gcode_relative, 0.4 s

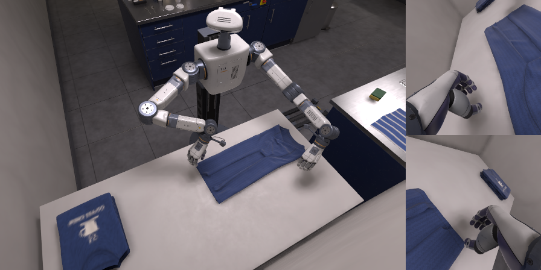R 456 -364 107, 0 0 -100, 34 -94 0, 34, tips 15 22 125, 21 71 126, 4 71 125, -12 71 121, -27 73 109. L 725 139 111, 0 0 -100, -34 94 0, 33, tips 15 -23 125, 21 -71 125, 4 -71 125, -13 -72 122, -28 -73 109. Base. Camera 999 -615 1183, -52 27 -81, 45 89 0

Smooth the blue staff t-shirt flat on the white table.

T1 G91 G1 X8.1 Y10.7 Z0.4 A0.0 B0.0 C1.5 S33.7
T2 G91 G1 X0.0 Y0.0 Z0.0 A0.0 B0.0 C0.0 S33.8
M100 (base) 0.0 -0.3 -1.3
